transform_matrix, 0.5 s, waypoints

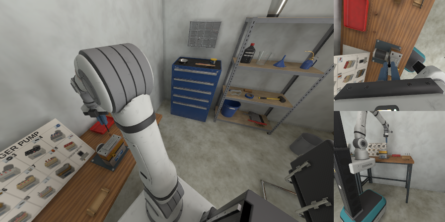R 507 -26 1061, 0 0 -100, -74 -67 0, 8. Base. Head -51 40. Camera -23 84 1496, 48 -59 -64, -77 -63 0
matrix: 0.670 -0.742 0.004 0.507 -0.742 -0.670 -0.003 -0.026 0.005 -0.001 -1.000 1.061; gripper: 0.008
base: 0.000 0.000 0.000
head: -0.886 0.701

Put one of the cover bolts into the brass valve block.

matrix: 0.725 -0.688 -0.002 0.461 -0.688 -0.725 0.002 0.064 -0.003 0.000 -1.000 1.053; gripper: 0.001
